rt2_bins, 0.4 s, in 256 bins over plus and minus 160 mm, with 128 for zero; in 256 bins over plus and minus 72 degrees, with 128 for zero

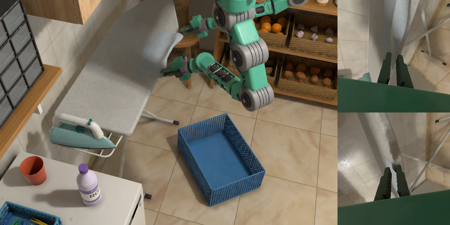R 306 -203 898, 87 -1 -50, -50 0 -87, 14. L 314 128 891, 87 -1 -50, -50 1 -87, 14. Base. Camera -123 1463 2218, 19 -63 -76, -96 -29 0

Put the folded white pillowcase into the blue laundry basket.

0 107 128 142 128 137 128 221 109 128 142 128 137 128 220 128 128 128
